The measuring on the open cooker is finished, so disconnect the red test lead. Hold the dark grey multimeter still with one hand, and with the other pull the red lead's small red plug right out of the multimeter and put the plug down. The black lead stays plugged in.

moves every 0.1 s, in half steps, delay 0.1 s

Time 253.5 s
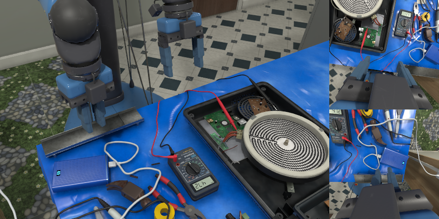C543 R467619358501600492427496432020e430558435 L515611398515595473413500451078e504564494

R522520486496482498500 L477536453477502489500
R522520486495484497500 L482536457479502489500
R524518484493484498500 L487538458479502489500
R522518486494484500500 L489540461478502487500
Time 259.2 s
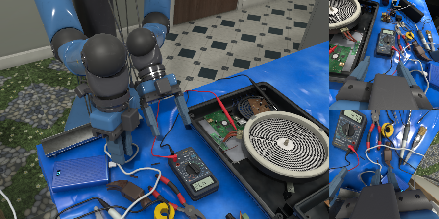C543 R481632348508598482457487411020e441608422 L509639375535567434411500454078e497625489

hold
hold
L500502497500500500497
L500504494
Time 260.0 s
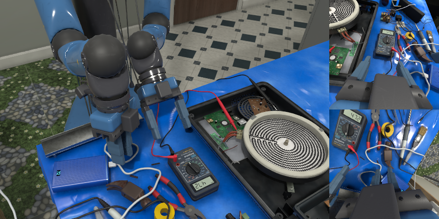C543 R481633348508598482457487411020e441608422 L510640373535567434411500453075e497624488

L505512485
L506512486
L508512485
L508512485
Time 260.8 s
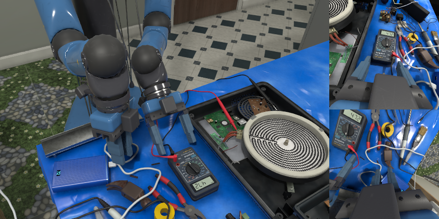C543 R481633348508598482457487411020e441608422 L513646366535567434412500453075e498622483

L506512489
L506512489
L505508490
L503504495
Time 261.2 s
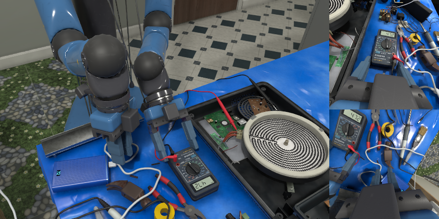C543 R481633348508598482457487411020e441608422 L515649363535567434411500454075e499620481

hold
L500502500
hold
hold
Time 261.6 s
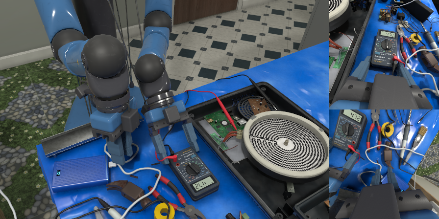C543 R481633348508598482457487411020e441608422 L515650362534567434411500454075e499620480

L500500500500500500460
L500500500500500500460
L500500500500500500460
hold
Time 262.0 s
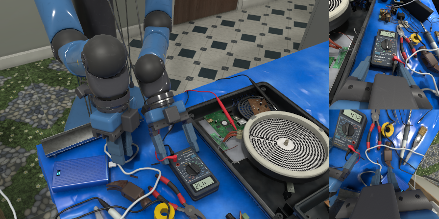C543 R481633348508598482457487411020e441608422 L515650362534567434411500454075e499620480

L500500500500500500460
L500500500500500500490
L500500500500500500490
L500500500500500500490
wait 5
R507498502
R517498504501500501500
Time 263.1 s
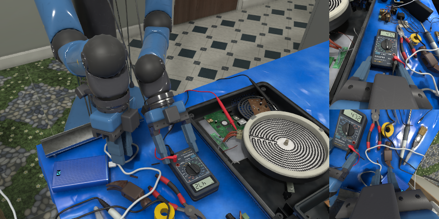C543 R482633348508598482457487411020e441608422 L515650362534567434411500454070e499620480

R531498504504500502500
R542498505504500502500
R549498507505500503500
R552500510505498503500
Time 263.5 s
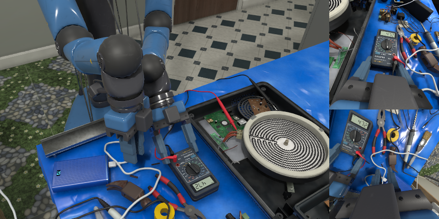C543 R489632349506599485457489410020e445605421 L515650362534567434411500454070e499620480

R550502511505500503500
R548504511505500503500
R545504511505500503500
R542506514505500503500
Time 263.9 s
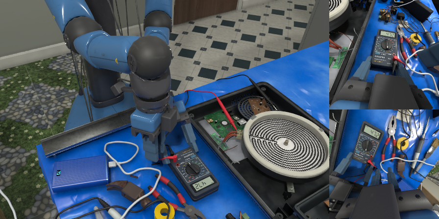C543 R500633351503599489458492410020e452598420 L515650362534567434411500454070e499620480

R536508513505500503500
R533510513507500502500
R528510513507500502500
R523512511507500505500
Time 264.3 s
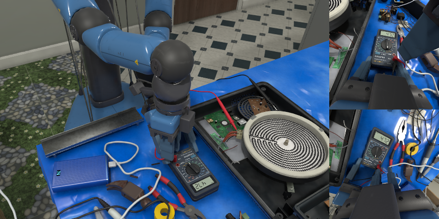C543 R508635354501600494457495410020e457592419 L515650362534567434411500454070e499620480

R518514508507500505500
R514514506505500503500
R510512505504500502500
R505510503504500502500
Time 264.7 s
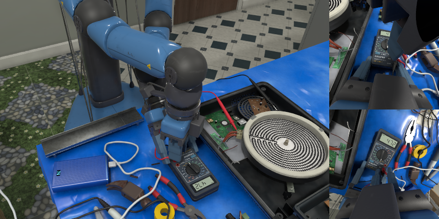C543 R512639356498600499458498409020e461585418 L515650362534567434411500454070e499620480

R501510504
R501506501503500500500
hold
hold
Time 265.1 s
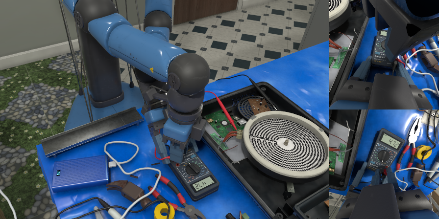C543 R513640356497600502457500409020e462582417 L515650362534567434411500454070e499620480

hold
R500502500
R500504500
R500508500
R501510499
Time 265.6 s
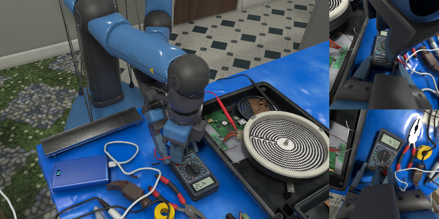C543 R512641356497600502457501409020e462581416 L515650362534567434411500454070e499620480

R501510499
R501510501
R501510501
R500512500
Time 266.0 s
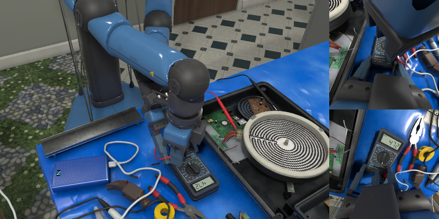C543 R513643356497600502457501409020e463581416 L515650362534567434411500454070e499620480

R501508499
R500504500
R500502500
hold
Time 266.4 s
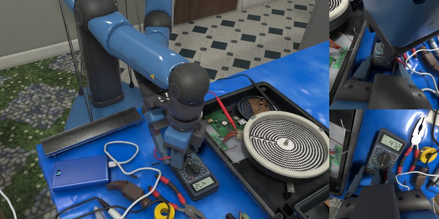C543 R513645356497600502457501409020e463580416 L515650362534567434411500454070e499620480

hold
hold
R499500501
R496500501500498500480
hold
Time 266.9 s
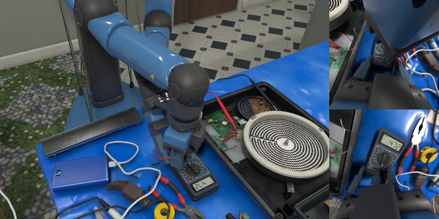C543 R513646356497600502457501409020e463580416 L515650362534567434411500454070e499620480

hold
hold
hold
hold
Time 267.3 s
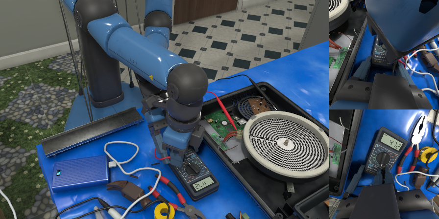C543 R512646356497600502459501409009e462581416 L515650362534567434411500454070e499620481

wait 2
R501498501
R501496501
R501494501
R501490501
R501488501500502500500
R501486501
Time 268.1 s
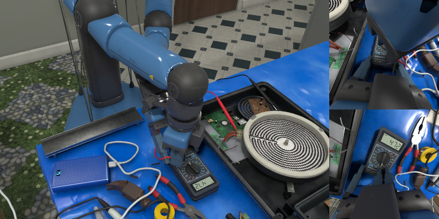C543 R512645356497600502459500409009e462582416 L515649362534567434411499454070e499620481

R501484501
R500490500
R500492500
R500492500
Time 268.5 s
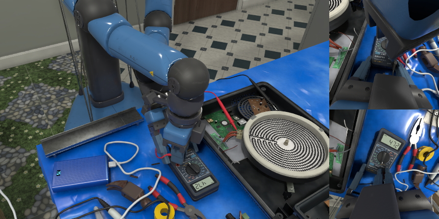C543 R513643356497600502458500409009e462581416 L515650362534567434411500454070e499620480

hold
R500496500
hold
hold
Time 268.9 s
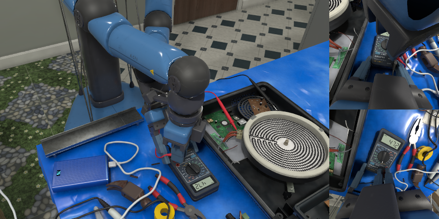C543 R513642356497600502458500409009e463581416 L515650362534567434411500454070e499620480

hold
hold
R499498501
R499496501
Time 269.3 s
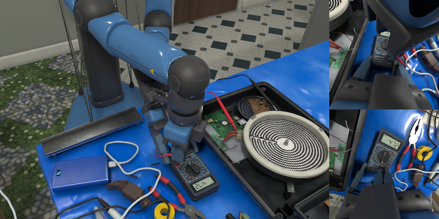C543 R513641356497600502458500409007e463581416 L515650362534567434411500454070e499620480

hold
R500496500
hold
hold
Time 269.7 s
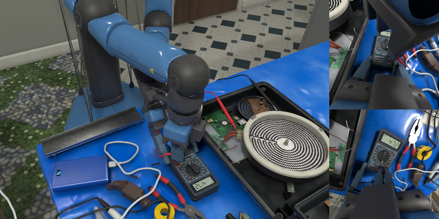C543 R512641356497600502458500409007e462581416 L515650362534567434411500454070e499620480

R499498501
hold
hold
R500498500
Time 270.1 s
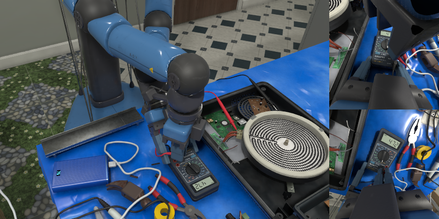C543 R512640357497600502458500409007e462582417 L515650362534567434411500454070e499620480

R499494499
R499490499
R496488498
R492488497
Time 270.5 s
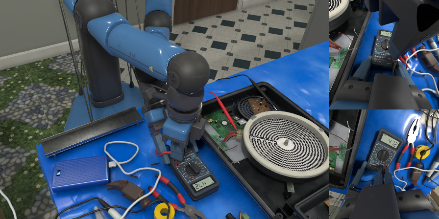C543 R512639356497600502458500409007e462582416 L515650362534567434411500454070e499620480

R489492494
R486492494
R483492493
R481496493
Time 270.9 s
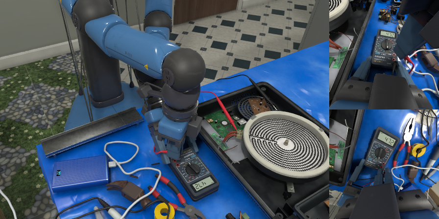C543 R509637355497600502458500409007e461583416 L515650362534567434411500454070e499620480

R481496490
R485498492
R488500495
R493500498
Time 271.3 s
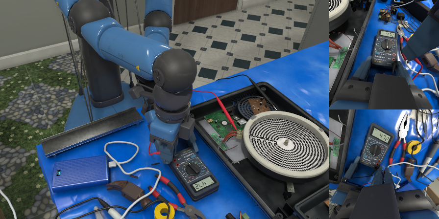C543 R506637353497600502458500409007e459585415 L515650362534567434411500454070e499620480

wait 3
L500500500500500500514
L500500500500500500508
hold
hold
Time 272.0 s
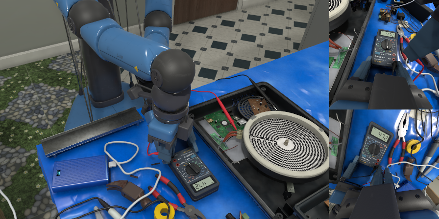C543 R505637353497600502458500409007e458585415 L515650362534567434411500454070e499620480

hold
L500498500
hold
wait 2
L497494505
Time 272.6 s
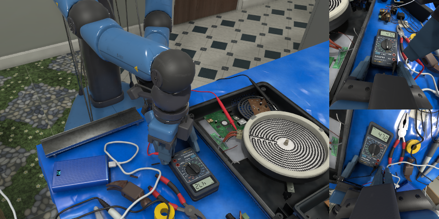C543 R505637353497600502458500409007e458585415 L515650362534567434411500454078e499620480

L495488512
L490480519
L486472526
R497498500500502500500 L483470532
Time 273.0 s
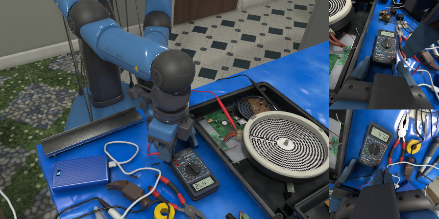C543 R505637353497600502458500409007e458585415 L513646365534567434411500454078e498621482

R494500503501504499500 L483466534
R490500507504506496500 L483466534
R485500508505506493500 L486466532
R484500509506510492500 L490468531
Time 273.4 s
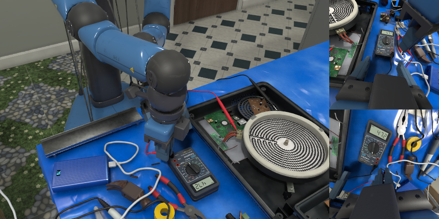C543 R504636354499600504455503411007e457587415 L510639373534567434411500454078e497624487

R482502513510512491500 L493470531
R481504515512514489500 L497470530
R482504516512514489500 L504472529
R483506518512514489500 L511474530
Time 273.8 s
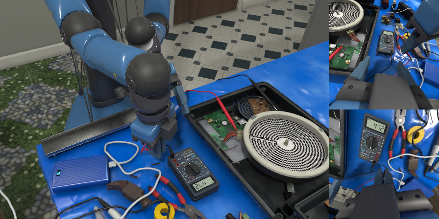C543 R500637357508599511447513416007e452593416 L508632380534567434411500454078e496626491

R485506516510516491500 L520474531
R488508516510516491500 L524476530
R488508516511516488500 L526480525
R491508516511514488500 L522486518
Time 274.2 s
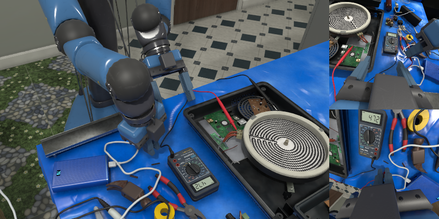C543 R497639360517597517439524424007e447599417 L513627387534567434411500454078e498628494

R492510515512514489500 L516492512
R494510514512516489500 L508496506
R496512514511516488500
R496512514511514488500
